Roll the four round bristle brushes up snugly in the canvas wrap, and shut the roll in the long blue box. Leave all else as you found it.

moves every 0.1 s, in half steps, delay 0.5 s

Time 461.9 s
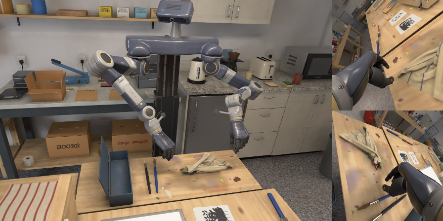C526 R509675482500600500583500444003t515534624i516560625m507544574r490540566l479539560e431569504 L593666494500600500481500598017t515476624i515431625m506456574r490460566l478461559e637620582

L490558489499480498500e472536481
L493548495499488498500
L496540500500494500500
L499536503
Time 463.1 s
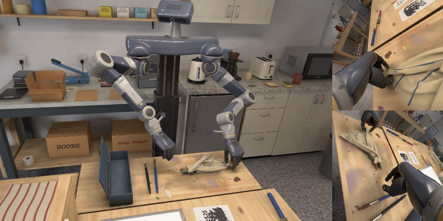C526 R509675482500600500583500444003t515534624i516560625m507544574r490540566l479539560e431569504 L590689490500600500461500592018t515476624i515430625m506456574r490460566l478461559e628634577

Lt500496500i501505500
Lt500496500i501505500
Lt500496500i501505500
Lt500496500i500505500
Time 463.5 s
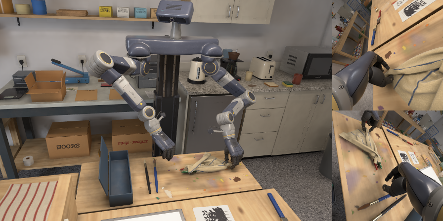C526 R509675482500600500583500444003t515534624i516560625m507544574r490540566l479539560e431569504 L590689490500600500461500592011t515472624i515435625m506456574r490460566l478461559e628634577

Lt500495500i500505500
Lt500495500i500505500
Lt500495500i501506500
Lt500495500i501506499
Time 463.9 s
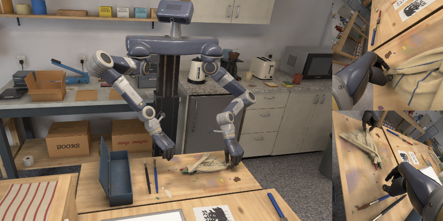C526 R509675482500600500583500444003t515534624i516560625m507544574r490540566l479539560e431569504 L590689490500600500461500592002t515466624i516441626m506456574r490460566l478461559e628634577

Lt500494500i501507498
Lt500492499
Lt501493498
Lt501489496i502511496m500500498r500500498l501500498
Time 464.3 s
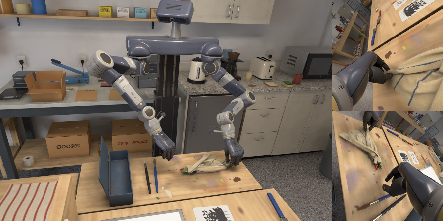C526 R509675482500600500583500444003t515534624i516560625m507544574r490540566l479539560e431569504 L590689490500600500461500592000t515462625i516446626m506456574r490460566l478461559e628634577

Lt502485494i503516494m500500497r500500497
Lm500500497l501500497
Lm500500497r500500497
Lm500500497r500500497l501500497
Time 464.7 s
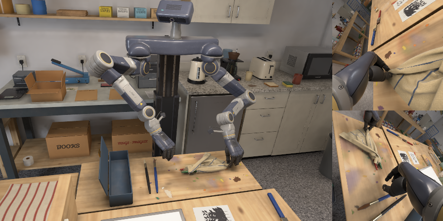C526 R509675482500600500583500444003t515534624i516560625m507544574r490540566l479539560e431569504 L590689490500600500461500592000t514461626i516447626m506456574r490460566l478461559e628634577

Lm500500497
Lm500500497r500500497l500500498
Lm500500497l500500498
Lm500500497r500499497l500500498
Lm500500497l500499498
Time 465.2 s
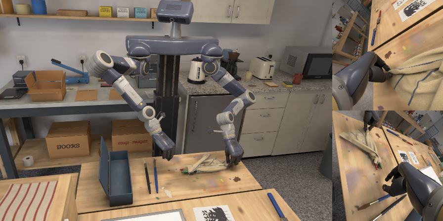C526 R509675482500600500583500444003t515534624i516560625m507544574r490540566l479539560e431569504 L590689490500600500461500592000t515461625i518448626m506456571r490460562l479461556e628634577

Lm500500497r500499498
L497488499m500499498r500499498l500499499
L495476496m500499498r500499499l500499499
L495470494r500499499
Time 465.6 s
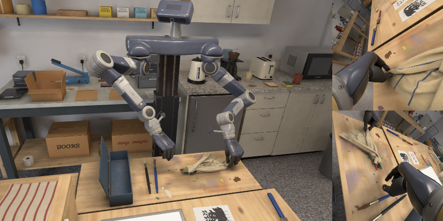C526 R509675482500600500583500444003t515534624i516560625m507544574r490540566l479539560e431569504 L590689490500600500461500592000t515461625i518448626m506456567r490460559l479461554e628634577

L494468492r499498499l500499499e505486479
L492466484e506486472
L489464479e500488466
L487466475e498490462
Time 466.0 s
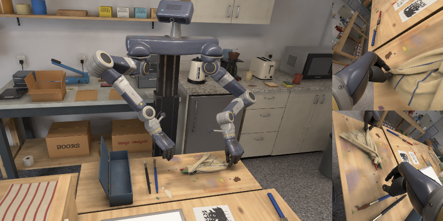C526 R509675482500600500583500444003t515534624i516560625m507544574r490540566l479539560e431569504 L590686489500600500461500592000t515461625i518448626m506455563r490459557l478459552e628633576

L485466472e496486459
L484466470
L485466472
L491478482
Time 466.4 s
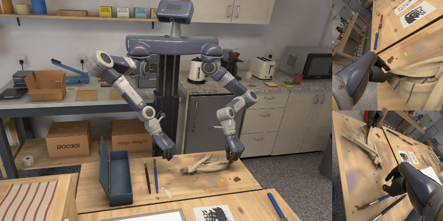C526 R509675482500600500583500444003t515534624i516560625m507544574r490540566l479539560e431569504 L588680486500600500461500592000t515461625i518448626m506455563r490457556l478458551e629631573

L497490495
L500498500498500501500
L499498503
hold
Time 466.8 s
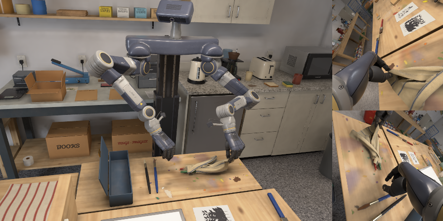C526 R509675482500600500583500444003t515534624i516560625m507544574r490540566l479539560e431569504 L585673480500600500461500592000t515461625i518448626m506455563r490457556l478458551e628629564

hold
hold
hold
hold
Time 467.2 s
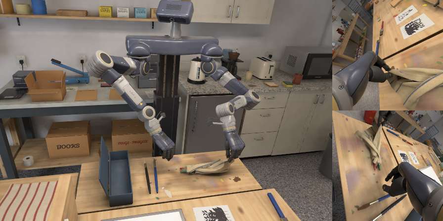C526 R509675482500600500583500444003t515534624i516560625m507544574r490540566l479539560e431569504 L584671478500600500461500592000t515461625i518448626m506455563r490457556l478458551e627628561

hold
hold
hold
hold
hold
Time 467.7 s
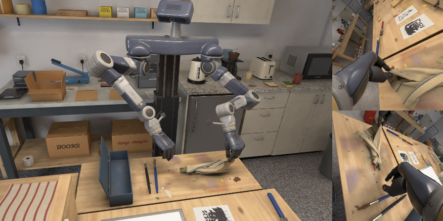C526 R509675482500600500583500444003t515534624i516560625m507544574r490540566l479539560e431569504 L584671478500600500461500592000t515461625i518448626m506455563r490457556l478458551e627628561

hold
hold
hold
hold
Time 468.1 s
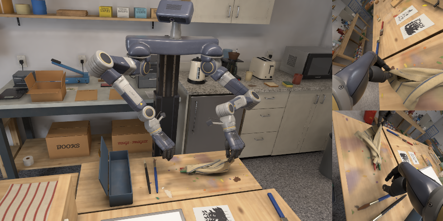C526 R509675482500600500583500444003t515534624i516560625m507544574r490540566l479539560e431569504 L584671478500600500461500592000t515461625i518448626m506455563r490457556l478458551e627628561

hold
hold
hold
hold
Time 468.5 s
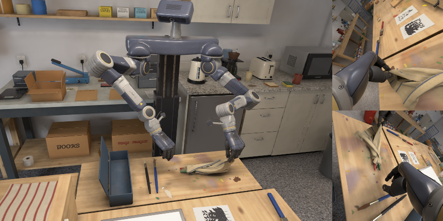C526 R509675482500600500583500444003t515534624i516560625m507544574r490540566l479539560e431569504 L584671478500600500461500592000t515461625i518448626m506455563r490457556l478458551e627628561

hold
hold
hold
hold
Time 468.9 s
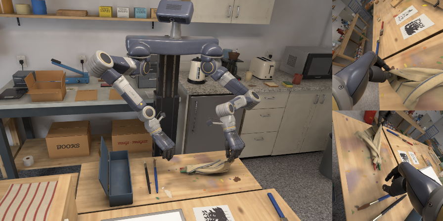C526 R509675482500600500583500444003t515534624i516560625m507544574r490540566l479539560e431569504 L584671478500600500461500592000t515461625i518448626m506455563r490457556l478458551e627628561

hold
hold
hold
hold
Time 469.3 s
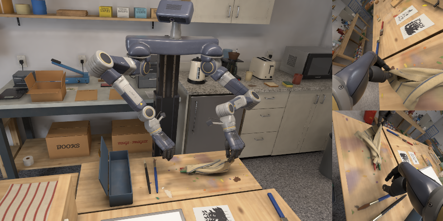C526 R509675482500600500583500444003t515534624i516560625m507544574r490540566l479539560e431569504 L584671478500600500461500592000t515461625i518448626m506455563r490457556l478458551e627628561

hold
hold
hold
hold
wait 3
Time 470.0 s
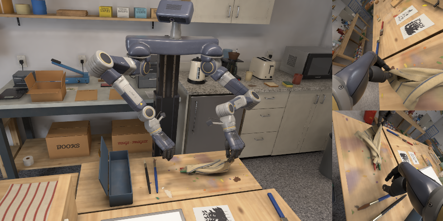C526 R509675482500600500583500444003t515534624i516560625m507544574r490540566l479539560e431569504 L584671478500600500461500592000t515461625i518448626m506455563r490457556l478458551e627628561

hold
hold
hold
hold
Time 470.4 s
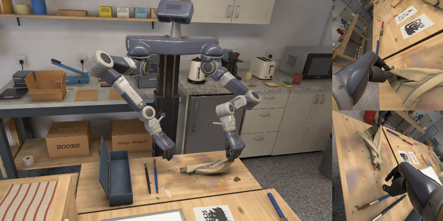C526 R509675482500600500583500444003t515534624i516560625m507544574r490540566l479539560e431569504 L584671478500600500461500592000t515461625i518448626m506455563r490457556l478458551e627628561

hold
hold
hold
hold
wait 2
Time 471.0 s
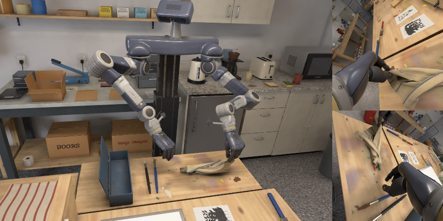C526 R509675482500600500583500444003t515534624i516560625m507544574r490540566l479539560e431569504 L584671478500600500461500592000t515461625i518448626m506455563r490457556l478458551e627628561

hold
hold
hold
hold
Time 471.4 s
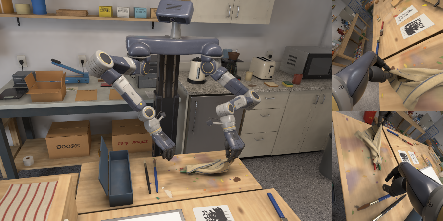C526 R509675482500600500583500444003t515534624i516560625m507544574r490540566l479539560e431569504 L584671478500600500461500592000t515461625i518448626m506455563r490457556l478458551e627628561

hold
hold
hold
hold
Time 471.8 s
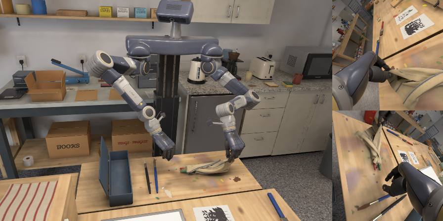C526 R509675482500600500583500444003t515534624i516560625m507544574r490540566l479539560e431569504 L584671478500600500461500592000t515461625i518448626m506455563r490457556l478458551e627628561

hold
hold
hold
hold
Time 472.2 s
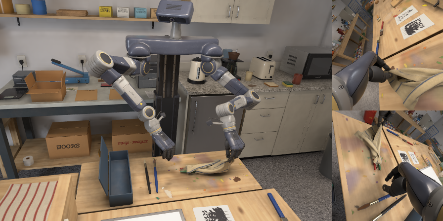C526 R509675482500600500583500444003t515534624i516560625m507544574r490540566l479539560e431569504 L584671478500600500461500592000t515461625i518448626m506455563r490457556l478458551e627628561

hold
hold
hold
hold
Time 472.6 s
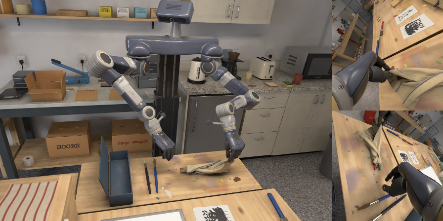C526 R509675482500600500583500444003t515534624i516560625m507544574r490540566l479539560e431569504 L584671478500600500461500592000t515461625i518448626m506455563r490457556l478458551e627628561

hold
hold
hold
hold
hold
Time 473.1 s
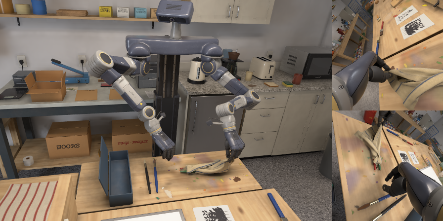C526 R509675482500600500583500444003t515534624i516560625m507544574r490540566l479539560e431569504 L584671478500600500461500592000t515461625i518448626m506455563r490457556l478458551e627628561

hold
hold
hold
hold
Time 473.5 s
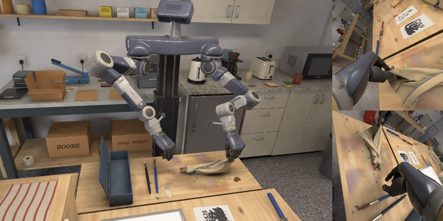C526 R509675482500600500583500444003t515534624i516560625m507544574r490540566l479539560e431569504 L584671478500600500461500592000t515461625i518448626m506455563r490457556l478458551e627628561

hold
hold
hold
hold
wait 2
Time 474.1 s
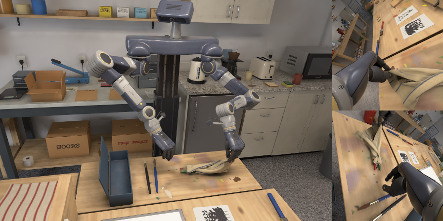C526 R509675482500600500583500444003t515534624i516560625m507544574r490540566l479539560e431569504 L584671478500600500461500592000t515461625i518448626m506455563r490457556l478458551e627628561

hold
L501500502498502510500
R506498503t500498500i500502500 L504500503495504521500
R535500511501502497500e524512485 L506498503494504523500
R569504520502504495500t500496500i499504500e538532473 L505498504492504524500
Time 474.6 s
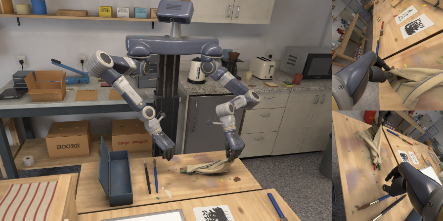C526 R509675482500600500583500444003t515534624i516560625m507544574r490540566l479539560e431569504 L584671478500600500461500592000t515461625i518448626m506455563r490457556l478458551e627628561

R586504522501506493500 L505500502493504526500
R586504522501506493500t500496500i499504500 L505500502495506525500e505506536
R584504521503506492500 L504500503494506523500
R584504521503506492500t500496500i500504500 L502500504494504523500
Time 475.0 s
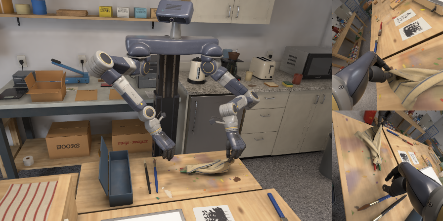C526 R510675483500600500582500443004t515533624i516561625m507544574r490540566l479539560e432569504 L584671478490599498463498593000t515461625i518448626m506455563r490457556l478458551e628629565

R585504523501504493500e560544480 L500500504497502515500
R585502523500504491500t500496500i500505500e560542484 L501498502
R585502521500506491500e564544489
R584504521503506492500t501496500i500504500e564546493
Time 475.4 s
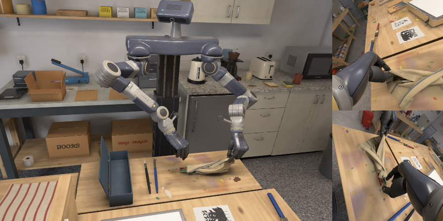C526 R529676487505600501580496440010t515529624i515565625m507544574r490540566l479539560e440578498 L585671478472596495467495594000t515461625i518448626m506455563r490457556l478458551e629632574

R585504523503506492500e566542497
R577504523501504493500e564536500
R546500514500502496500e539520502
R514500506e512506501
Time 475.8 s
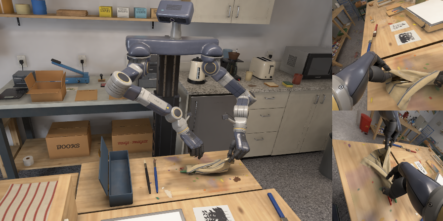C526 R548677492511599503577493437016t514525624i515569625m507544574r490540566l479539560e452588494 L585671478463593493469495595000t515461625i518448626m506455563r490457556l478458551e629633578

hold
R496498500499500498500
hold
hold
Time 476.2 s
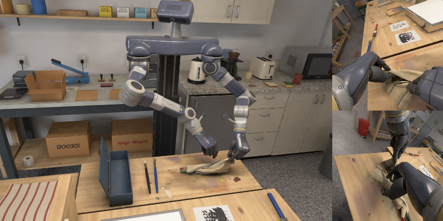C526 R566678496516599504575490434021t515522624i515572625m507544574r490540566l479539560e468597493 L585671478463593493469495595000t515461625i518448626m506455563r490457556l478458551e629633578

hold
hold
L496498502
R495498503 L495498503
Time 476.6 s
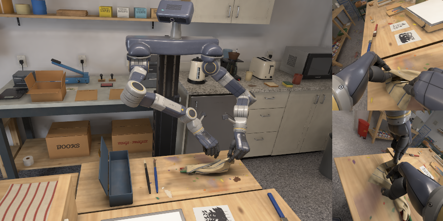C526 R566678496517599503574489434021t515522624i515572625m507544574r490540566l479539560e468597493 L585671478463593493469495595000t515461625i518448626m506455563r490457556l478458551e629633578

hold
hold
hold
hold
hold
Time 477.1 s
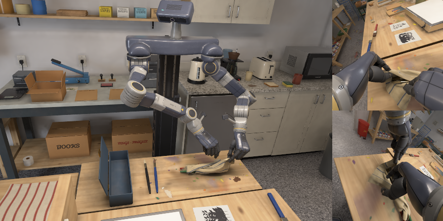C526 R566678496517598503574489434021t515522624i515572625m507544574r490540566l479539560e468597493 L585671478463593493469495595000t515461625i518448626m506455563r490457556l478458551e629633578

hold
hold
hold
hold
hold
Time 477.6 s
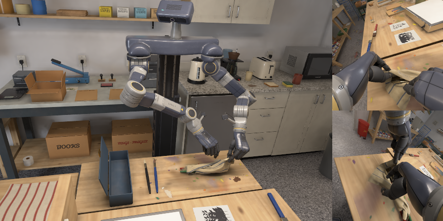C526 R566678496517598503574489434021t515522624i515572625m507544574r490540566l479539560e468597493 L585671478463593493469495595000t515461625i518448626m506455563r490457556l478458551e629633578

hold
hold
hold
hold
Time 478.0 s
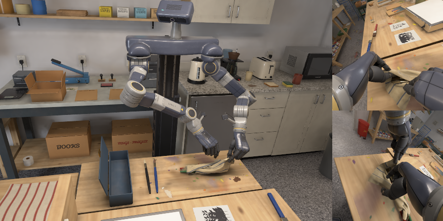C526 R566678496517598503574489434021t515522624i515572625m507544574r490540566l479539560e468597493 L585671478463593493469495595000t515461625i518447626m506455563r490457556l478458551e629633578

hold
R508514494
R518530486
R518536484 L498498501
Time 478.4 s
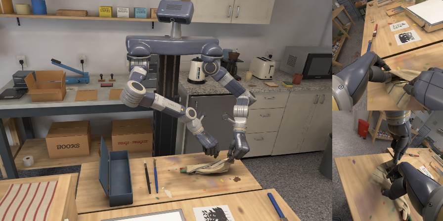C526 R566678496517598503574489434021t515522624i515572625m507544574r490540566l479539560e468597493 L585671478463593493469495595000t515461625i518447626m506455563r490457556l478458551e629633578

R513534486
R506532495e512520505
R500528500e509516504
R499516503e504510503
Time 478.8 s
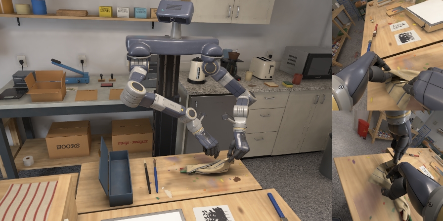C526 R566679495517598503574489434021t515522624i515572625m507544574r490540566l479539560e469598493 L584671478463593493469495595000t515461625i518447626m506455563r490457556l478458551e629633578

Re501506502
hold
Rt500503500i500497500
Rt500504500i500496500
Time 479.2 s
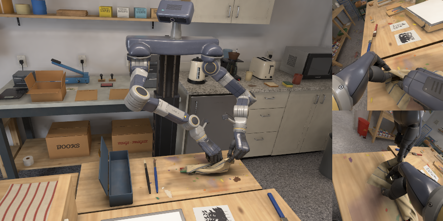C526 R570688492517599503574490434021t515522624i515572625m507544574r490540566l479539560e473604494 L585671478463593493469495595000t515461625i518447626m506455563r490457556l478458551e629633578

hold
Rt500503500i500496500
Rt500503500i500496500
hold
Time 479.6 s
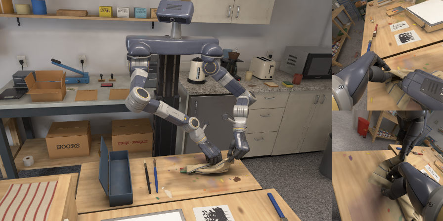C526 R570689492517599503574489434021t515522624i515572625m507544574r490540566l479539560e473605495 L585671478463593493469495595000t515461625i518447626m506455563r490457556l478458551e629633578

Rt500503500i500496500
Ri500496500
Rt499503500i500496500
Ri500496500
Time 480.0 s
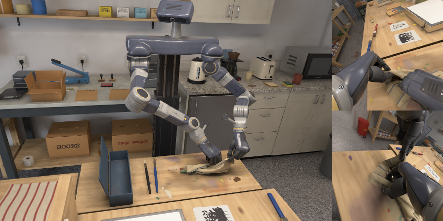C526 R570689492517598503574489434013t516527624i515567625m507544574r490540566l479539560e473605495 L585671478463593493469495595000t515461625i518447626m506455563r490457556l478458551e629633578

Rt499503500i500496500
Rt500503500i500496500
Ri500496500
Rt500503500i500496500
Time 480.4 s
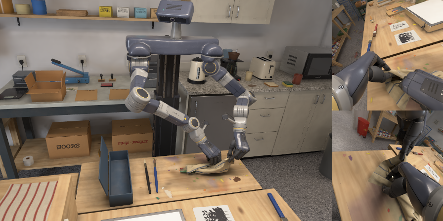C526 R570689492517598503574489434009t516529624i515563625m507544574r490540566l479539560e473605495 L585671478463593493469495595000t515461625i518447626m506455563r490457556l478458551e629633578

Rt500503500i500495500
Rt500503500i501495500
Rt500504501i501495500
Rt500504500i501494499
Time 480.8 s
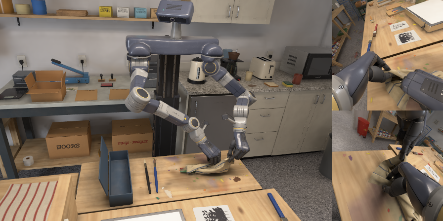C526 R570689492517598503574489434003t515532624i516558625m507544574r490540566l479539560e473605495 L585671478463593493469495595000t515461625i518447626m506455563r490457556l478458551e629633578

Rt500506500i501493498
Rt500506499i501495498
Rt500506500
Rt500507499i500498499
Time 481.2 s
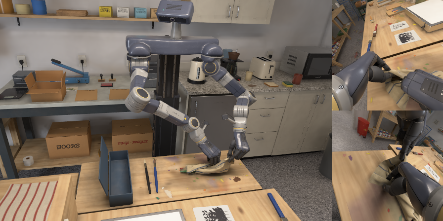C526 R570689492517598503574489434000t515534624i516555626m507544574r490540566l479539560e473605495 L585671478463593493469495595000t515461625i518447626m506455563r490457556l478458551e629633578

Rt501507498i501495499r500500499l500500499
Rt501511496i501490497m500500497r500500497l500500498
Rt502514495i502486495l500500497
Ri502486495m500500497r500500497
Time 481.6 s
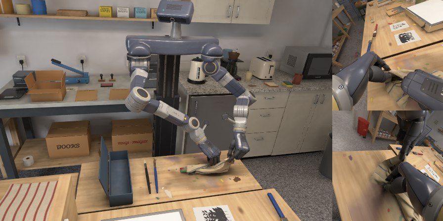C526 R570689492517598503574489434000t515537625i517552626m507544574r490540566l479539560e473605495 L585671478463593493469495595000t515461625i518447626m506455563r490457556l478458551e629633578

Rt502515495m500500497r500500497l501501497
Rm500500497
Rm500500497r500500497l501501498
Rt502516495i502487495m500500497r500500497l500500498
